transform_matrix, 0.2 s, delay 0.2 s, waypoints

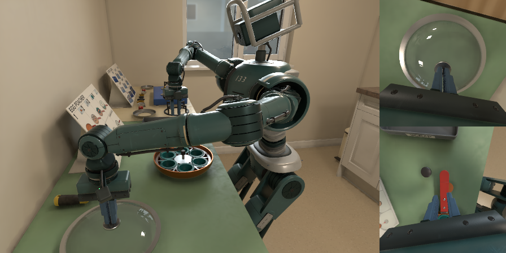R 339 -202 146, 0 0 -100, -97 -22 0, 21. L 553 393 85, 0 0 -100, 100 -1 0, 5. Base. Camera 420 859 514, -13 -91 -38, -99 14 0
right matrix: 0.223 -0.975 -0.001 0.339 -0.975 -0.223 -0.004 -0.202 0.003 0.002 -1.000 0.146; gripper: 0.021
left matrix: 0.014 1.000 0.000 0.553 1.000 -0.014 0.004 0.393 0.004 0.000 -1.000 0.085; gripper: 0.005
base: 0.000 0.000 0.000

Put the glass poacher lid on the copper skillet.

right matrix: 0.226 -0.974 0.001 0.339 -0.974 -0.226 0.003 -0.202 -0.003 -0.001 -1.000 0.146
left matrix: 0.014 1.000 0.001 0.555 1.000 -0.014 0.003 0.393 0.003 0.001 -1.000 0.102; gripper: 0.000
